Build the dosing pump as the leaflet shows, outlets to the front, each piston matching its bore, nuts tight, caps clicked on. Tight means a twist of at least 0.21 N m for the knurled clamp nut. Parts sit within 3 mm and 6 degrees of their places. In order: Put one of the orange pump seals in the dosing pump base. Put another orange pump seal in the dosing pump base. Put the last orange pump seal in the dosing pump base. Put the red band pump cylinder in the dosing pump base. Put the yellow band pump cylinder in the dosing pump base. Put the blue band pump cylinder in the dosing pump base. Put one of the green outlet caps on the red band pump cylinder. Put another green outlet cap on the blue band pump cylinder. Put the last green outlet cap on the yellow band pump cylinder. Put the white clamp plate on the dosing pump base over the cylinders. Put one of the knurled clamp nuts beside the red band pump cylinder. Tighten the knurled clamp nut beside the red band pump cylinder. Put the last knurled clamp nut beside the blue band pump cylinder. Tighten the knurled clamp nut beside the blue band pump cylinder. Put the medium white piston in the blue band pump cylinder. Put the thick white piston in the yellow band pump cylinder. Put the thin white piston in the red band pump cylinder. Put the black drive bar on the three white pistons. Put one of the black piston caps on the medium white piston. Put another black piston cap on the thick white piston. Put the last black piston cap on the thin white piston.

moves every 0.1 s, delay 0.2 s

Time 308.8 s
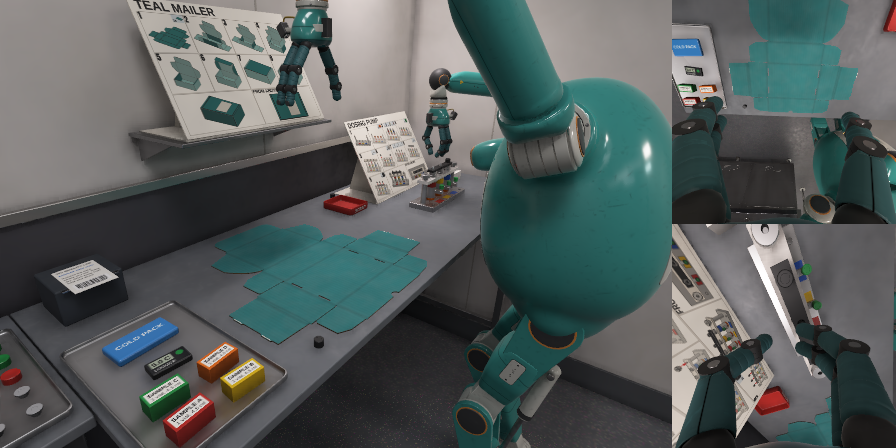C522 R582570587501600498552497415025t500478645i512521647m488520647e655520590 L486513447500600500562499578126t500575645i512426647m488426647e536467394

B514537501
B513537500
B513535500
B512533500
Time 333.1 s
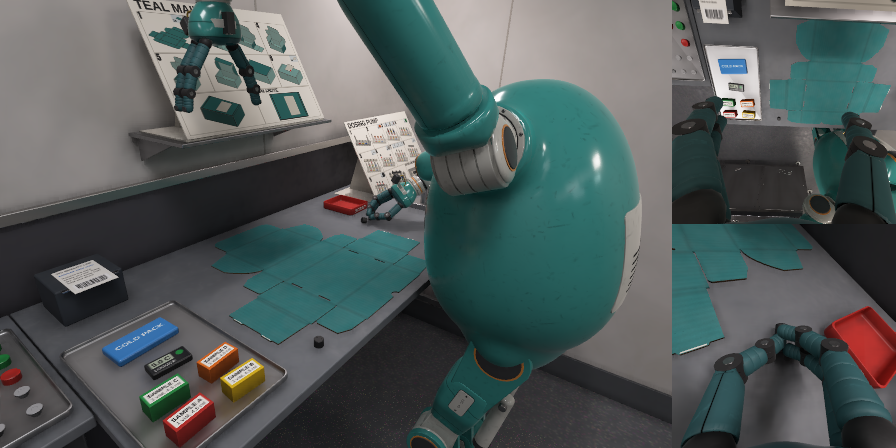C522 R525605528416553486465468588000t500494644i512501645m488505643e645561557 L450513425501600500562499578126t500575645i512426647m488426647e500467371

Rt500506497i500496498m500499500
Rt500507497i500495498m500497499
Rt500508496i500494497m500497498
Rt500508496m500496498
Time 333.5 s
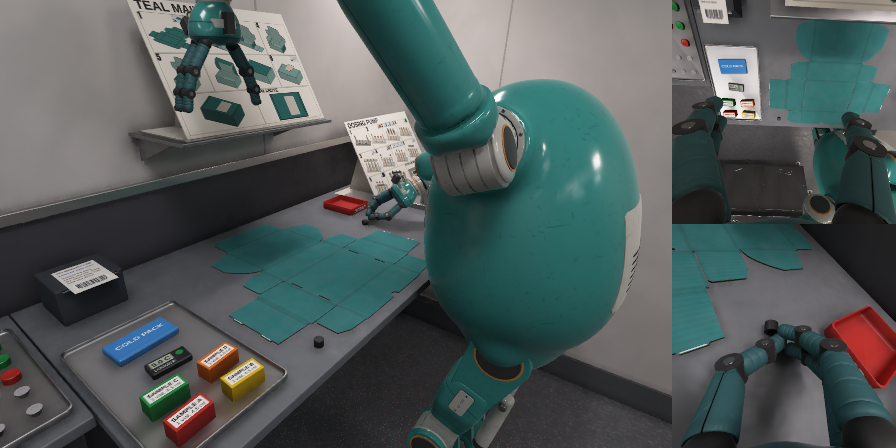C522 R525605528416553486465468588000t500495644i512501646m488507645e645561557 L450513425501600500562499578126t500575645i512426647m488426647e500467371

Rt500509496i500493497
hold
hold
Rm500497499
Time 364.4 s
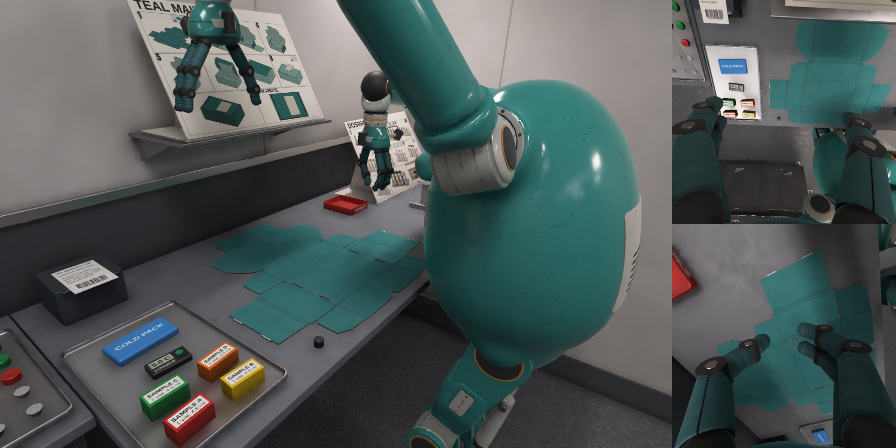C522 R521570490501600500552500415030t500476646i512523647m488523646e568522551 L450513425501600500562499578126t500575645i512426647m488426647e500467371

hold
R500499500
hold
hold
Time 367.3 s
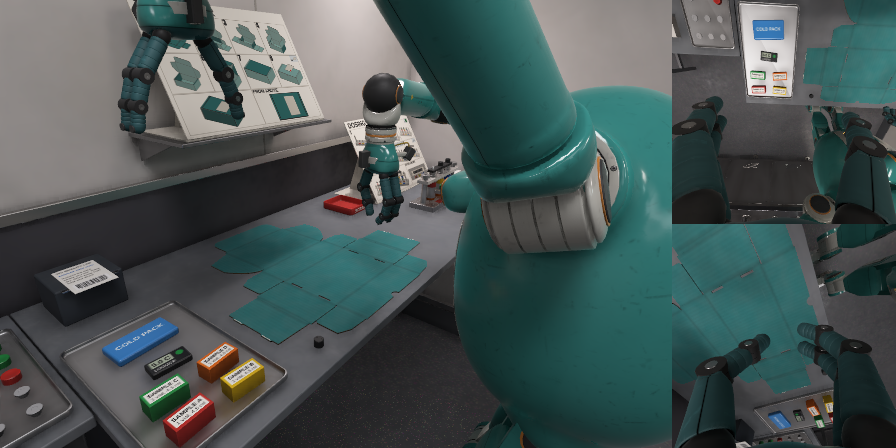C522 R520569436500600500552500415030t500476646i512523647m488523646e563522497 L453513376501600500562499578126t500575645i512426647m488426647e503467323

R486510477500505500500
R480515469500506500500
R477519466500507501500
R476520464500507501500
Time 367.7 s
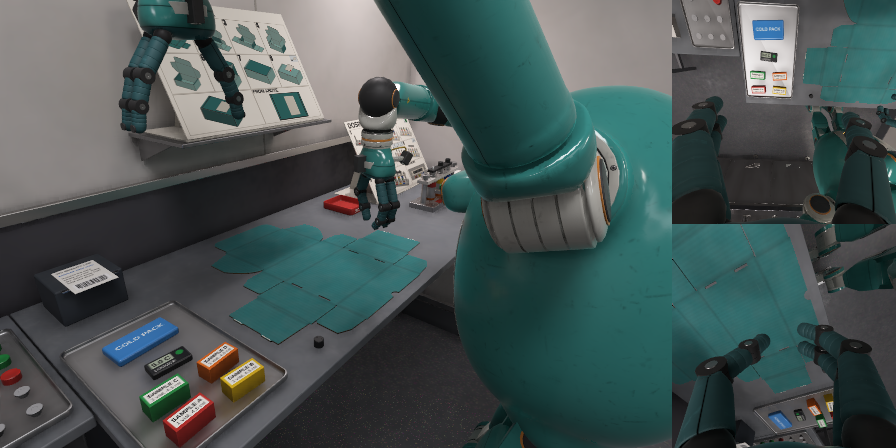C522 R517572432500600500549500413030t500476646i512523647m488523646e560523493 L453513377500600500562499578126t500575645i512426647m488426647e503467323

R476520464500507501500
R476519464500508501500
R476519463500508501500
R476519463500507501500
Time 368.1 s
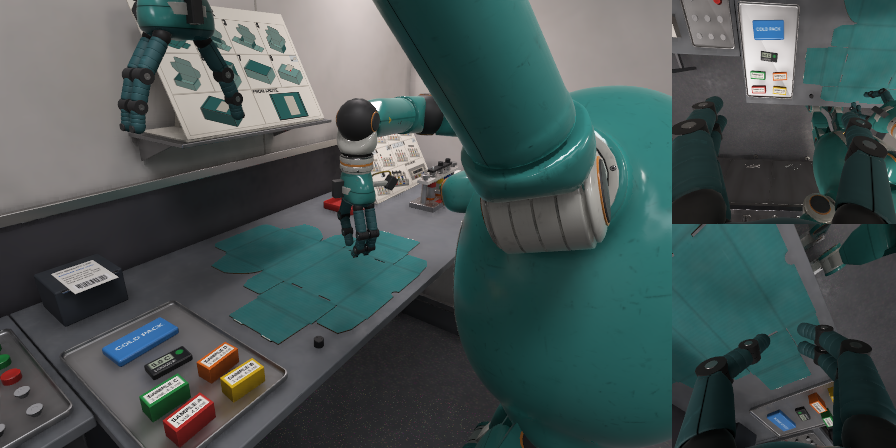C522 R506580417500600500540500408030t500476646i512523647m488523646e549526478 L453513376501600500562499578126t500575645i512426647m488426647e503467323

R476519464500507501500
R477519464500507501500
R478519465500507501500
R481515471499506501500
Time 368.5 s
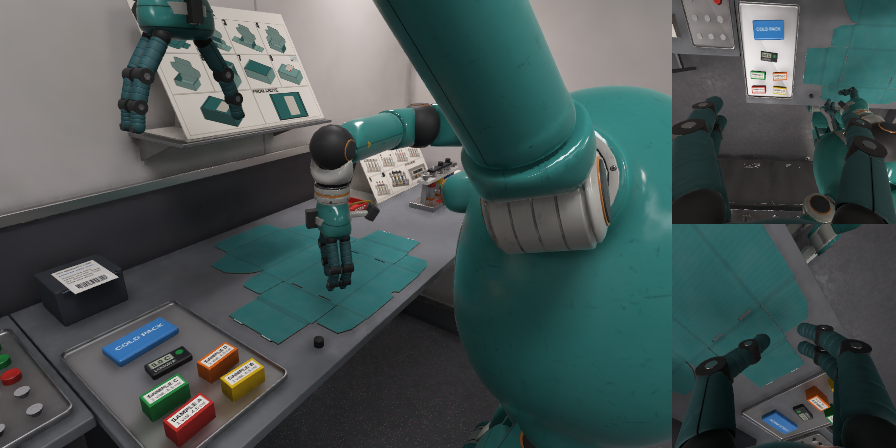C522 R496588401500600500529500404030t500476646i512523647m488523646e542530460 L453513376501600500562499578126t500575645i512426647m488426647e503467323

R486511479499504501500
R492506489500502501500
hold
hold
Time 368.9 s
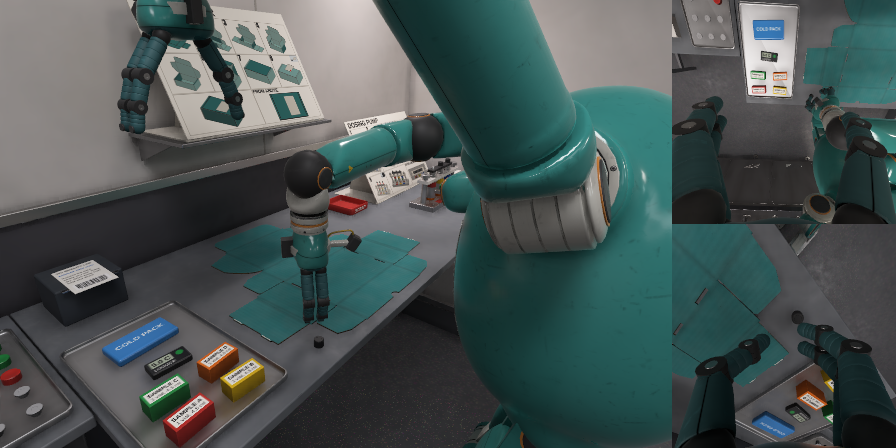C522 R488595388500600500521500402030t500476646i512523647m488523646e539532442 L452513376501600500562499578126t500575645i512426647m488426647e503467323

hold
hold
hold
hold
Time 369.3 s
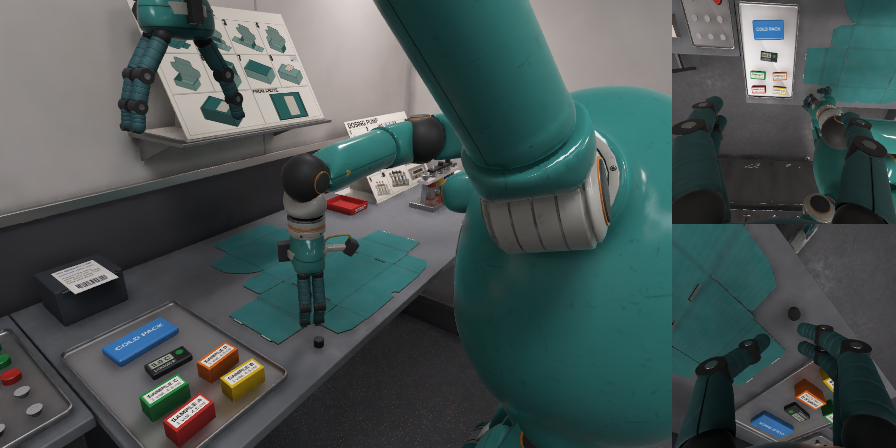C522 R487596387500600500520501402030t500476646i512523647m488523646e539533441 L453513376501600500562499578126t500575645i512426647m488426647e503467323

hold
R499499499
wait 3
R504503498500505500500
R508506496499509500500
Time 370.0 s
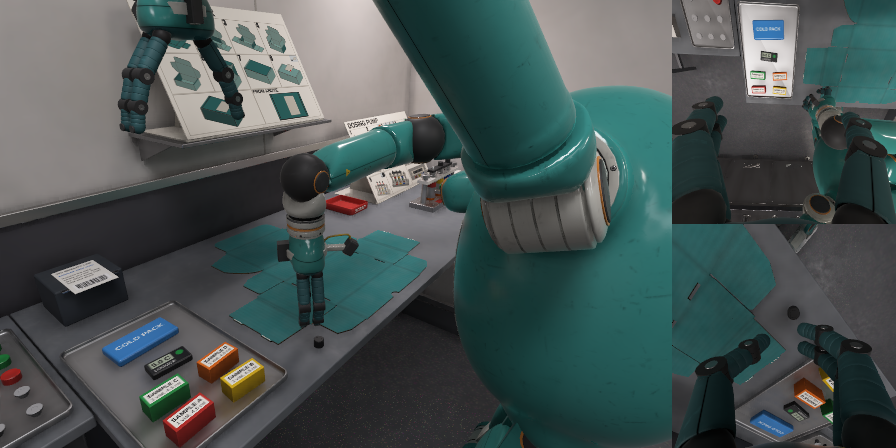C522 R487596387500600500520501402030t500476646i512523647m488523646e539532441 L453513376501600500562499578126t500575645i512426647m488426647e503467323

R509509495499511500500
R508510495500511500500
R506515496500507500500
R503519498500503500500
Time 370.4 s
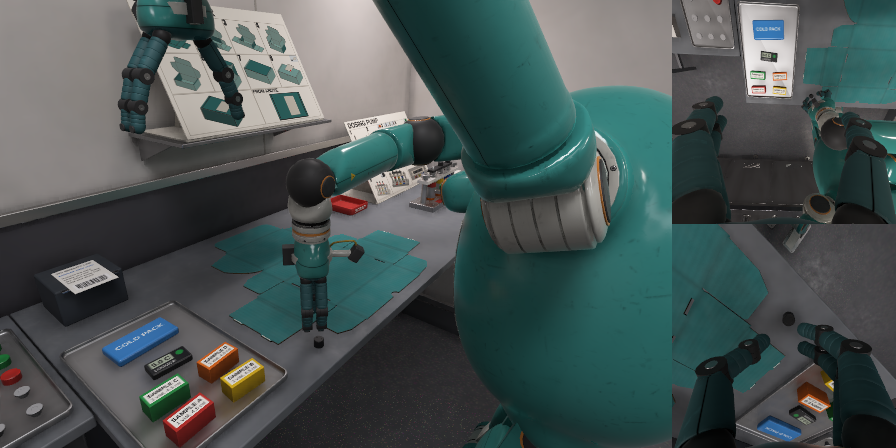C522 R490598386500600500509500400030t500476646i512523647m488523646e540534442 L453513376501600500562499578126t500575645i512426647m488426647e503467323

R502519499
R500515500t500504500i500495500m500497500
R500509501t500505500i500494500m500496500
R500504501t500505500m500496500
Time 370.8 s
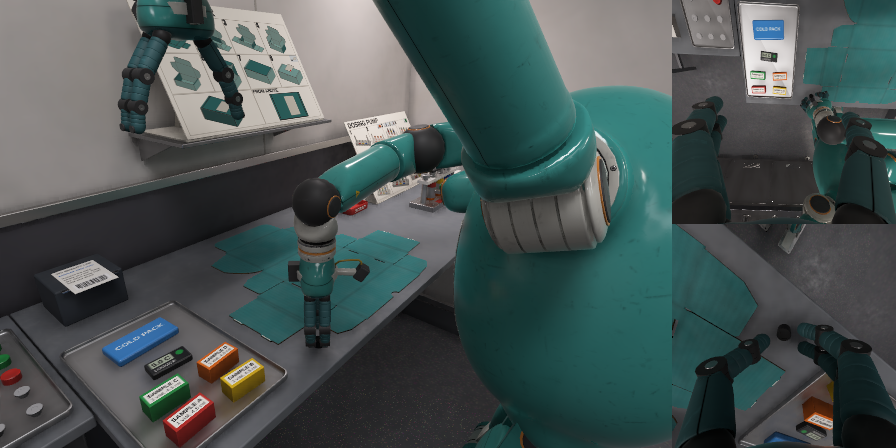C522 R492605384500600500502500400030t500476646i512523647m488523646e540538441 L453513376501600500562499578126t500575645i512426647m488426647e503467323

R500501500t500505500i500494500m500496500
Rt500505500i500494500m500496500
Rt500505500i500494500m500496500
Rt500505500i500494499m500496500
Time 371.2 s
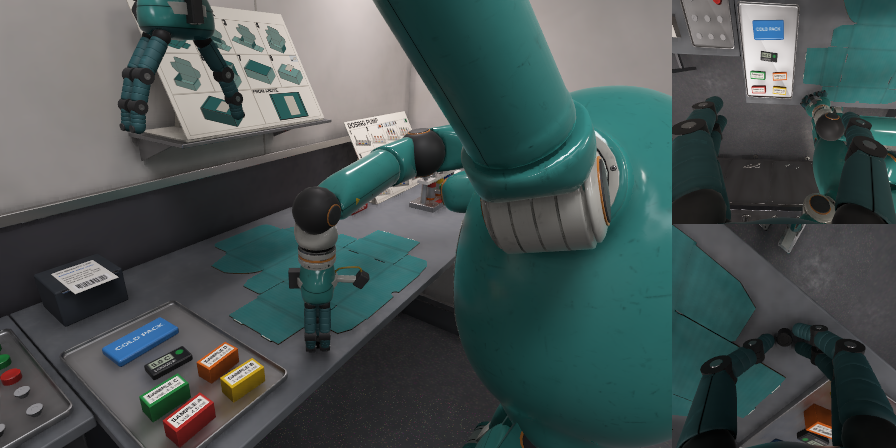C522 R491608384500600500502500400020t500481645i512517647m488519646e540539441 L453513376501600500562499578126t500575645i512426647m488426647e503467323

Rt500503500i500499499m500496500
Rt500500499m500496500
Rt500499499m500496500
Ri500499500m500496501
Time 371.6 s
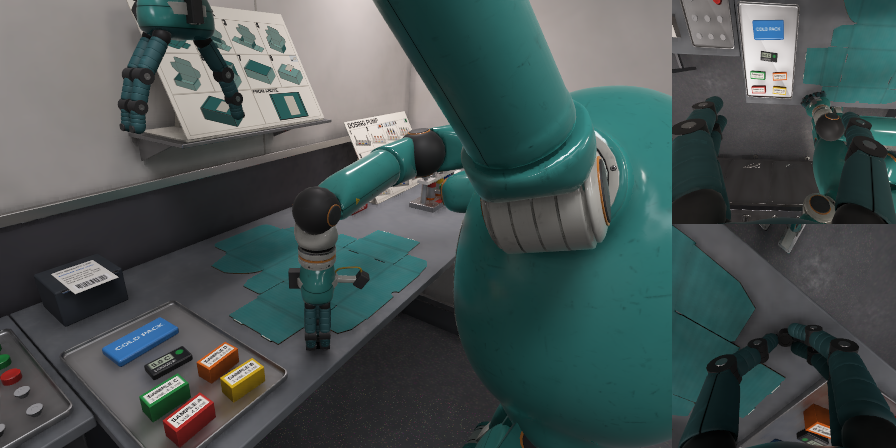C522 R491608384500600500502500400011t500485646i512513647m488515646e540539441 L453513376501600500562499578126t500575645i512426647m488426647e503467323

R500498500m500495500
R500488501m500495500
R501478503t500503499i500497499m500497499
R506476512t500508497i500494497m500495497
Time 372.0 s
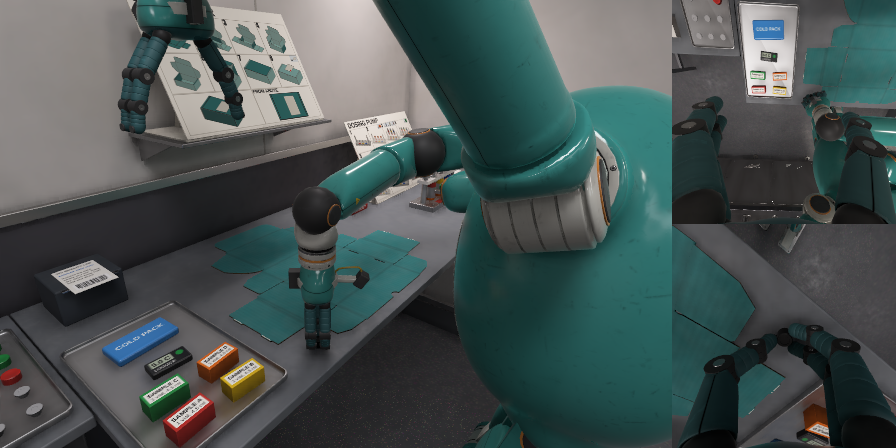C522 R491607384500600500502500400011t500484645i512513647m488511647e540539441 L453513376501600500562499578126t500575645i512426647m488426647e503467323

R511479522t500510496i500493497m500495497
R516485535t500510496i500493497m500494497
R520490544t500511496i500491497m500494498e510500550
R522493548t500512495i500489496m500493497
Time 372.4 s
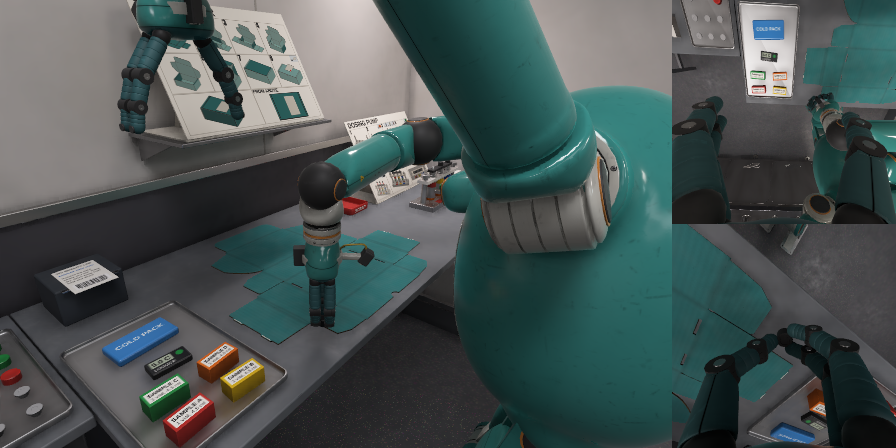C522 R493599388500600500503500400008t500485645i512512646m488508646e540534449 L453513376501600500562499578126t500575645i512426647m488426647e503467323

R522492547500500499500t500513494i500487495m500492496
R522492547t500514493i500485493m500490495
R522493547t500515493
R522493547t500516493i500484493m500489495
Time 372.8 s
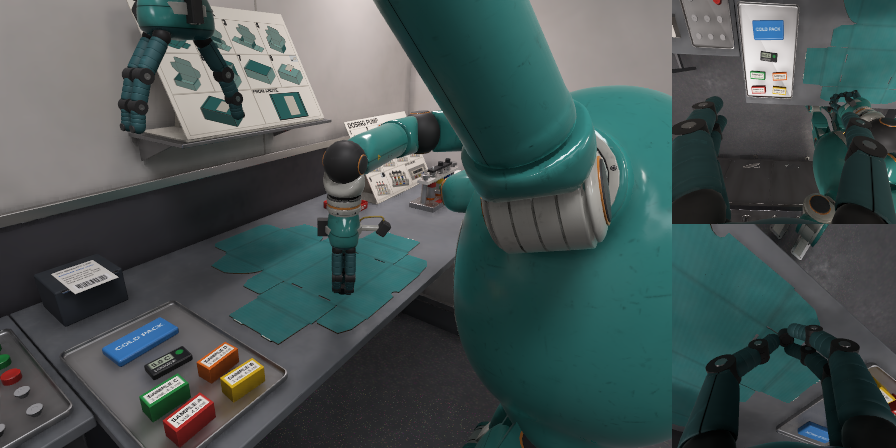C522 R503594409499600500503500400006t500487644i512512646m488507646e546534471 L453513377501600500562499578126t500575645i512426647m488426647e503467323

R522492547
R521492547
R521492547t500513494i500487494m500492496
R522492547500500499500t500512495i500488495m500493497
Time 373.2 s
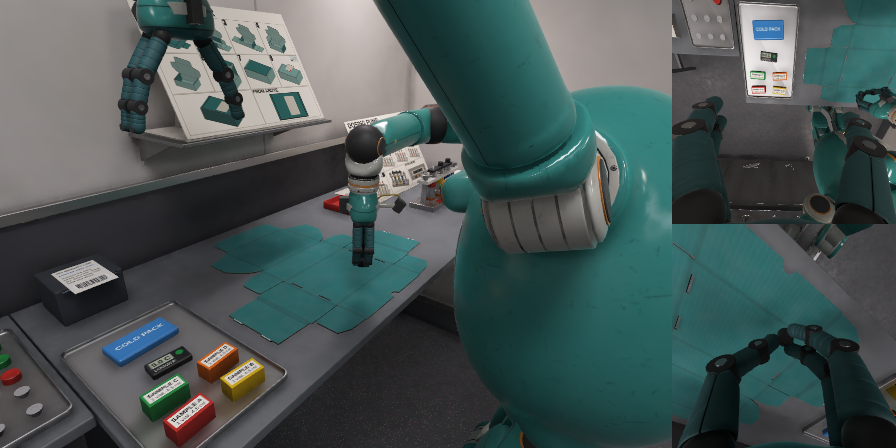C522 R511591427499600500503500400005t500487644i512512646m488507645e558532490 L453513376501600500562499578126t500575645i512426647m488426647e503467323

R522492548t500510496i500489496m500494498
R522492548
R522492547
R522492547
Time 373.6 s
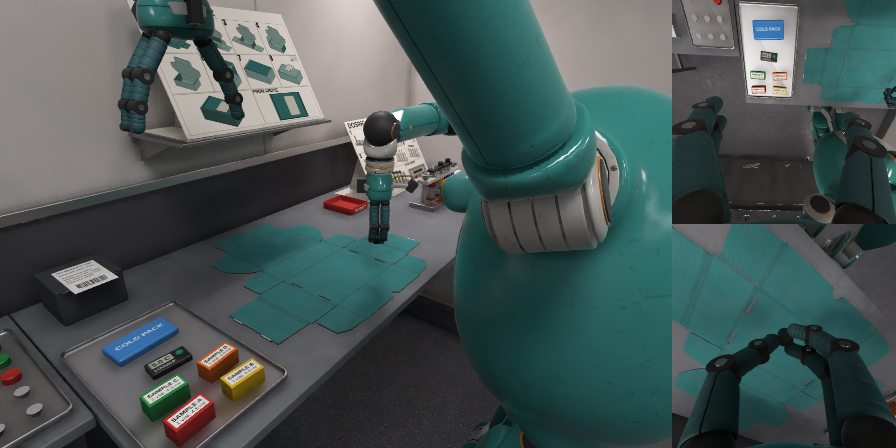C522 R522587451499600500502500400006t500487644i512512646m488508646e574529505 L453513376501600500562499578126t500575645i512426647m488426647e503467323

R522492547500500499500
R522492547
R522492547
R522492547
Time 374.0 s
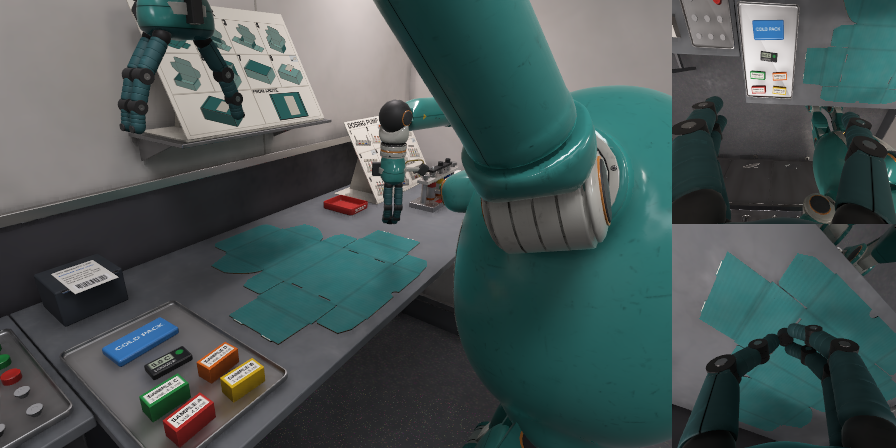C522 R531583471500600500503500400006t500487644i512512646m488508646e593526515 L453513376501600500562499578126t500575645i512426647m488426647e503467323

R521492547
R521492547
R522492547
R522492547
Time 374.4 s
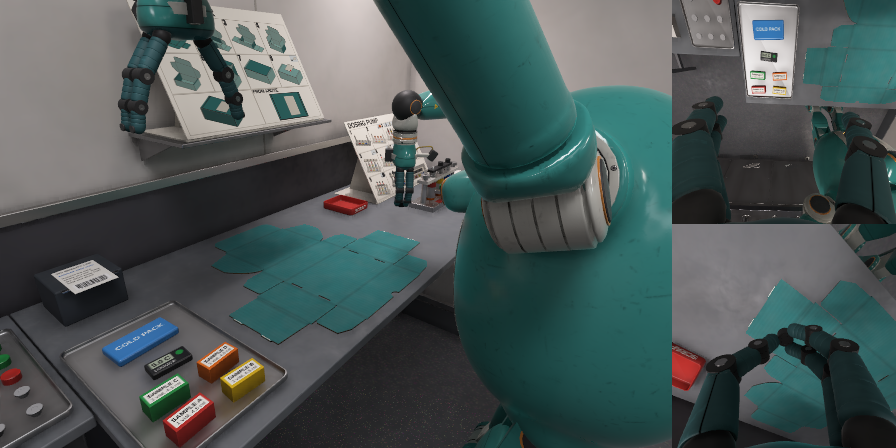C522 R541580492500600500503500400006t500487644i512512646m488508646e611522519 L453513376501600500562499578126t500575645i512426647m488426647e503467323

R522492547500500499500
R522492547
R521492547
R522492547
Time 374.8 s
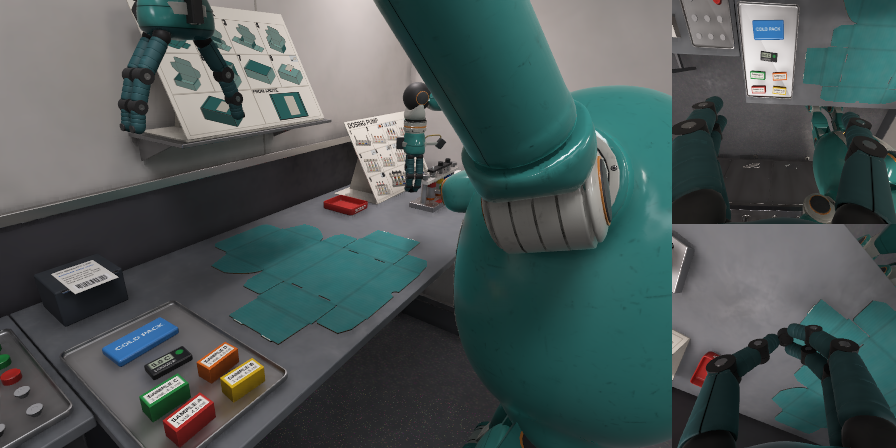C522 R550576513500600500503500400006t500487644i512512646m488508646e625519520 L453513376501600500562499578126t500575645i512426647m488426647e503467323

R522492547
R522492547
R522492547
R521492547
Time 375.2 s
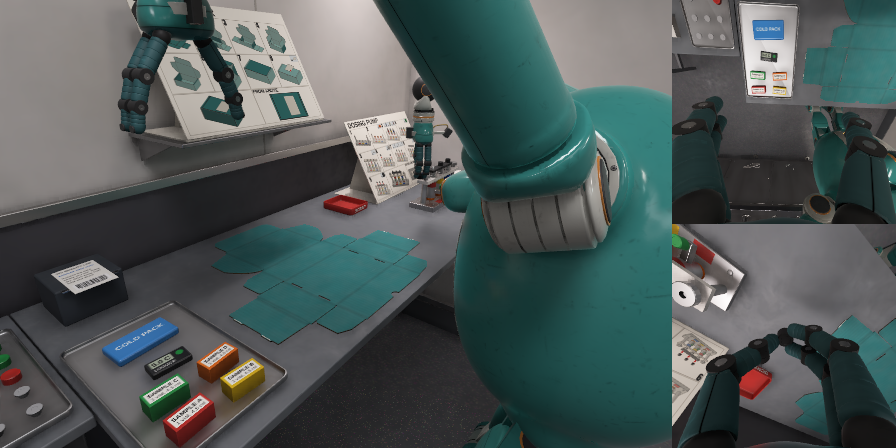C522 R560573533500600500503500400006t500487644i512512646m488508646e634517518 L453513376501600500562499578126t500575645i512426647m488426647e503467323

R521492547
R521492547t500512495i500488495m500492497e495497501
R521492545t500514494i500486494m500491496e492497501
R517493538t500515493i500485493m500489495
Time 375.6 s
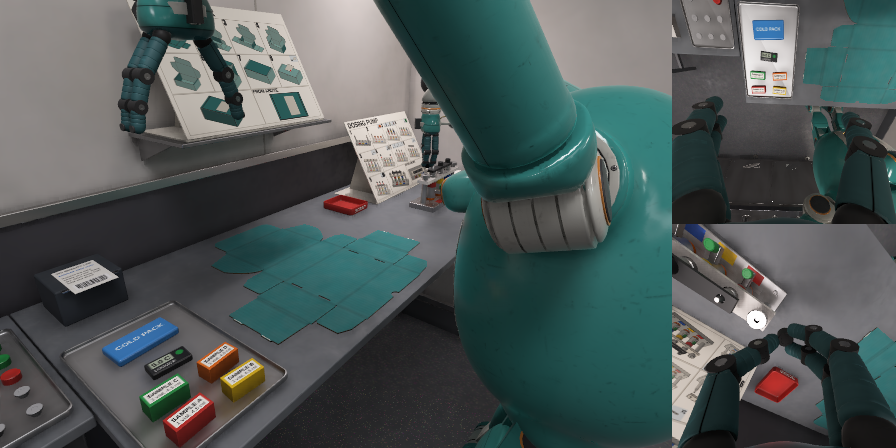C522 R569570554500600500503500400006t500487644i512512646m488508646e635516518 L453513376501600500562499578126t500575645i512426647m488426647e503467323

R513494529t500516493i500484493
R507498515
R502500505500500500500t500514494i500486494m500491497
Rt500510496i500488495m500494498
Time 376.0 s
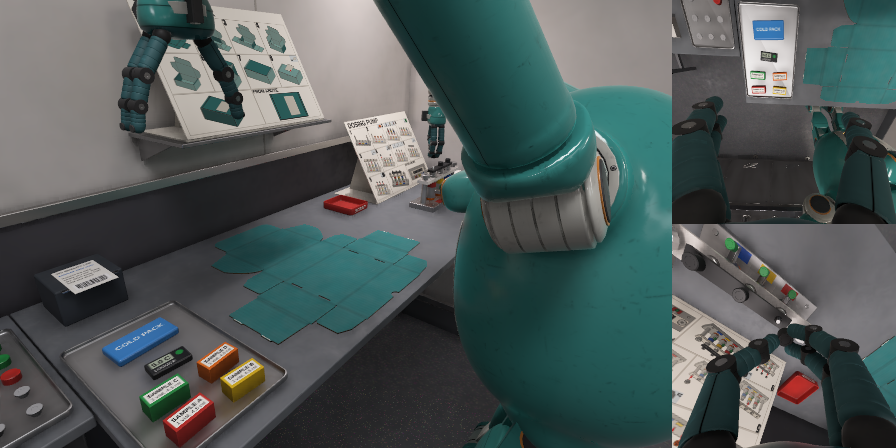C522 R577567571500600500503500400006t500487644i512512646m488508646e631516519 L453513376501600500562499578126t500575645i512426647m488426647e503467323

hold
Rm500493497
Rt500511495
hold
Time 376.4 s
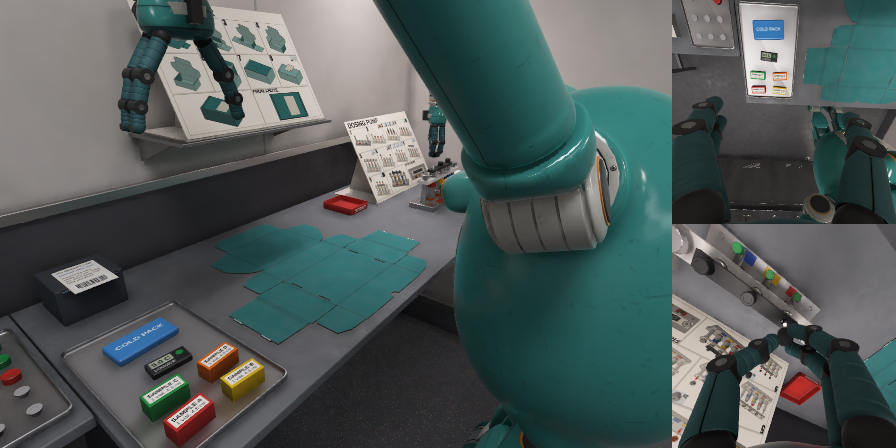C522 R578567572500600500503500400006t500487645i512512646m488508646e630516519 L453513376501600500562499578126t500575645i512426647m488426647e503467323

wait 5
R500509501498500502500
R501517501496500503500
R501517500496500503500
R501512500498500502500
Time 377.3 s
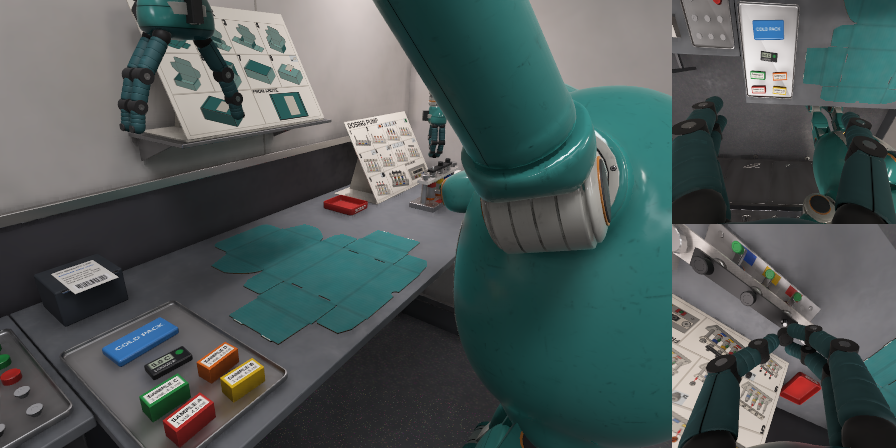C522 R578568572499600499503499400006t500487645i512512646m488508646e630516519 L453513376501600500562499578126t500575645i512426647m488426647e503467323

R500509500499500501500
R500509500
R499510500
R500510500
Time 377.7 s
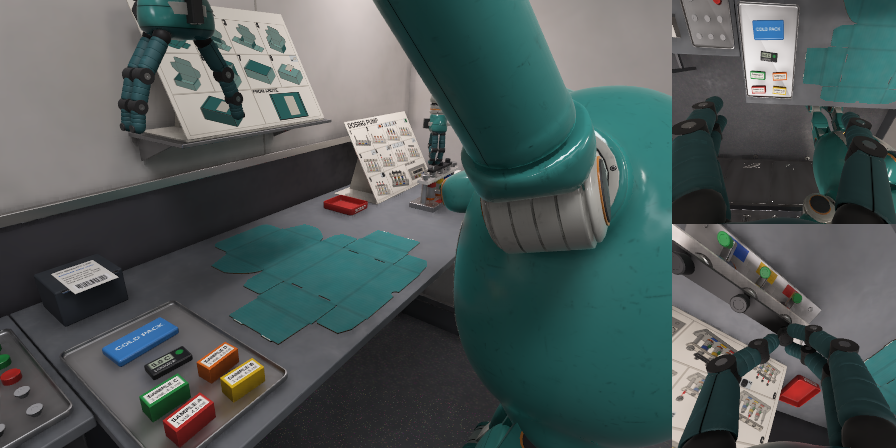C522 R578574572495600495503495400006t500487645i512512646m488508646e630519519 L453513376501600500562499578126t500575645i512426647m488426647e503467323

R500507500
Rt500512495
Rt500514494i500486494m500492496
Rt500516493i500485494m500490496
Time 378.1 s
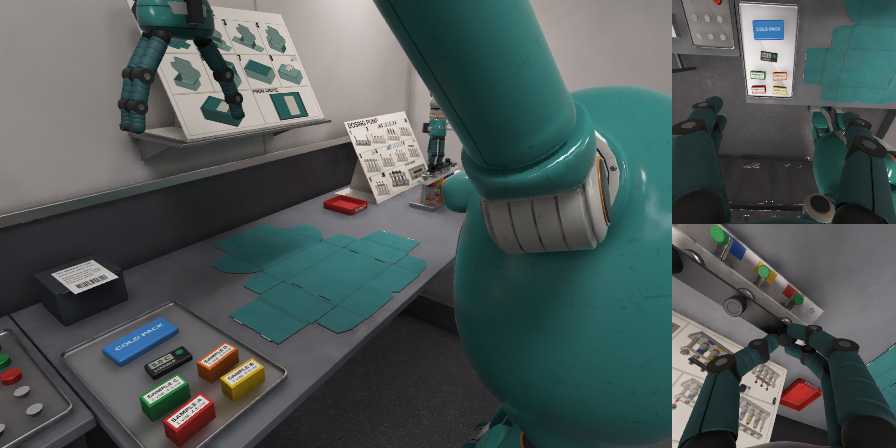C522 R578577572495600495503495400006t500487645i512512646m488508646e631520519 L453513376501600500562499578126t500575645i512426647m488426647e503467323

Rt500516492i500484493
Rm500490496
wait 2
R500499500
R500496500
hold
R501497500t500511496i500488495m500494498
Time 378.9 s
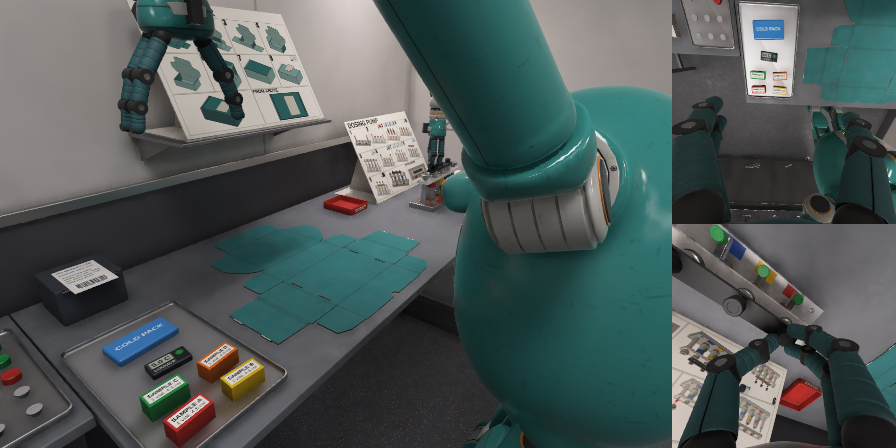C522 R578577572496600495503495400005t500487644i512511646m488507646e630520519 L453513376501600500562499578126t500575645i512426647m488426647e503467323

hold
R500499500
hold
hold
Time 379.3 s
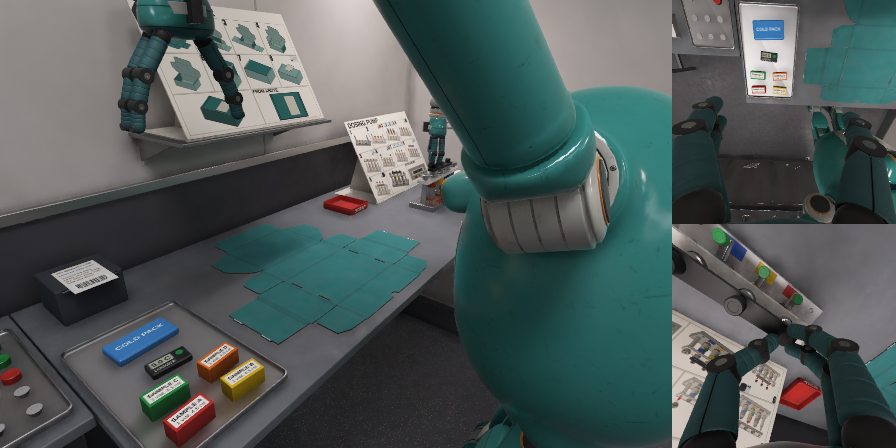C522 R578576572496600495503495400006t500486645i512511646m488508646e631520519 L453513376500600500562499578126t500575645i512426647m488426647e503467323

hold
hold
R500499500
R500498500
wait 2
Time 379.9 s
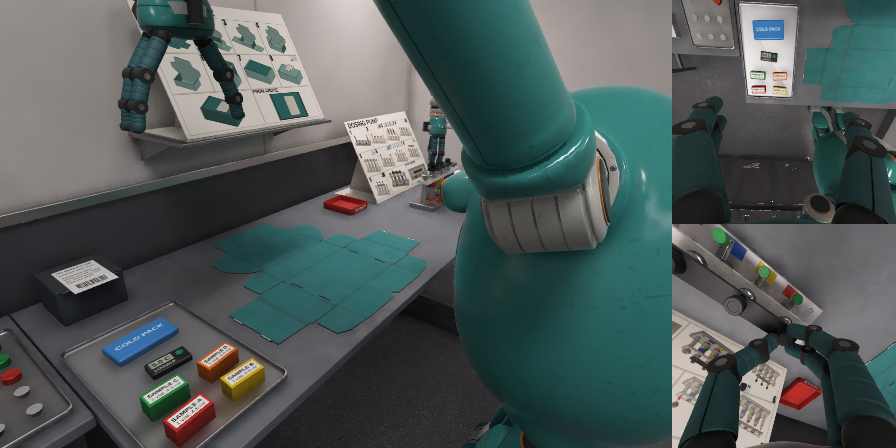C522 R578576572496600495503495400006t500486645i512511646m488508646e630520519 L453513376501600500562499578126t500575645i512426647m488426647e503467323

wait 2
Rt500513494m500493497
Rt500514493i500487494m500492496
Rt500516492i500485493m500490495
Rt500517492i500484493
R500500499
R500504499
R499507500t500514493i500486494m500493497
R499506500t500511495i500488495m500495498
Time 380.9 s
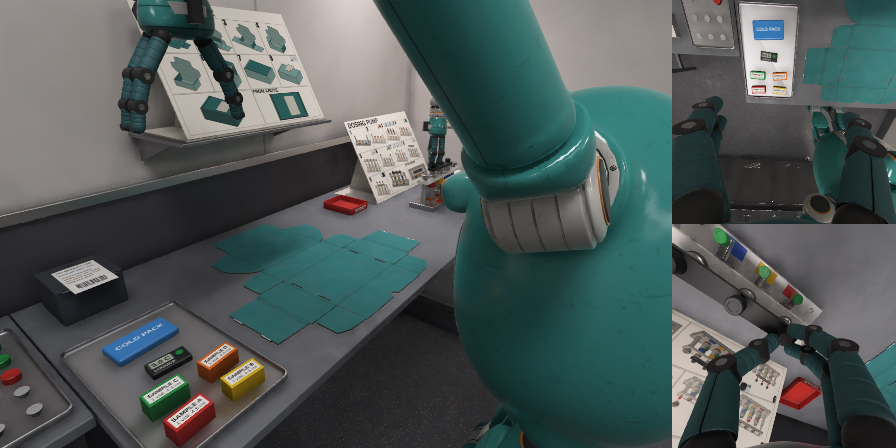C522 R578576572496600495503495400005t500487645i512511646m488507646e631520519 L453513376501600500562499578126t500575645i512426647m488426647e503467323

Rt500508497i500491497m500496499
R501502500t500503499i500497499m500498499
R501501500t500499500i500501500m500501500
R500501500t500498500i500502500m500502500
R500500500t500497500i500503500m500503500
